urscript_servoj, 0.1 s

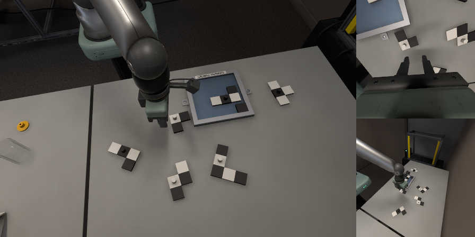R joints -14 33 10 94 -6 53 -55, 551 195 933, 0 0 -100, 99 -17 0, 34. Torso joints 493. Camera 857 225 1447, -49 2 -87, 17 98 -8
servoj([-0.2408, 0.5755, 0.1690, 1.6483, -0.1114, 0.9237, -0.9533])
rq_move(175)
set_torso([0.493])

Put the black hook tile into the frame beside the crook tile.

servoj([-0.1215, 0.5829, 0.1906, 1.6422, -0.1339, 0.9318, -1.2507])
